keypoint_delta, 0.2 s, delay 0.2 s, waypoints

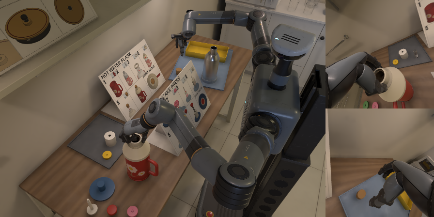R 109 861 1367, 0 100 0, -16 0 99, 76, tips 16 1 123, 28 93 125, 6 93 125, -13 40 67. L -109 816 638, 0 100 0, 99 0 -10, 42, tips 16 -16 123, 26 -74 124, 6 -75 124, -14 -43 57. Base. Camera 1055, 0 71 71, 100 0 0

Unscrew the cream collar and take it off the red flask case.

R499500499500501501500501501t500501500i500500500m500500500r500500500 L498508499474499540529500459t505462488i498520495m500521494r500500500 B500500500
